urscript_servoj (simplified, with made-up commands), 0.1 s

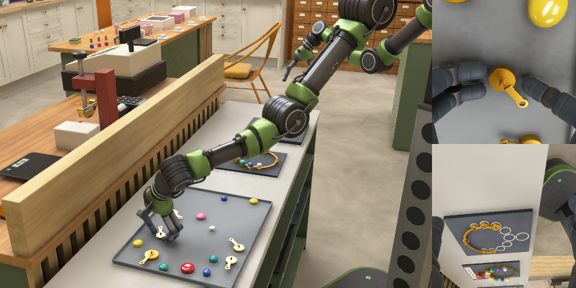R joints 9 38 69 36 -83 146, 700 -229 993, -14 22 -97, -84 -54 0, 126, tips 0 -75 146, 12 74 147, -12 74 147. L joints 80 37 43 39 -66 104, 257 816 827, 0 0 -100, 96 27 0, 32, tips 0 25 130, 12 -24 131, -12 -24 131. Torso joints 683. Base. Camera -712 1380 1608, 72 -57 -41, -62 -79 0
right: servoj([0.1624, 0.6546, 1.1977, 0.6221, -1.4461, 2.5526])
right: rq_move(0)
right: set_thumb([0.000, -0.075, 0.146])
right: set_index([0.012, 0.074, 0.147])
right: set_middle([-0.012, 0.074, 0.147])
left: servoj([1.3885, 0.6412, 0.7582, 0.6870, -1.1493, 1.8185])
left: rq_move(190)
left: set_thumb([0.000, 0.025, 0.130])
left: set_index([0.012, -0.024, 0.131])
left: set_middle([-0.012, -0.024, 0.131])
set_torso([0.683])
set_base([0.000, 0.000, 0.0000])

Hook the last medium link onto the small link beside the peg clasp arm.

left: servoj([1.3894, 0.6460, 0.7444, 0.6903, -1.1423, 1.8112])
left: set_middle([-0.012, -0.023, 0.131])
set_base([0.000, 0.000, 0.0005])
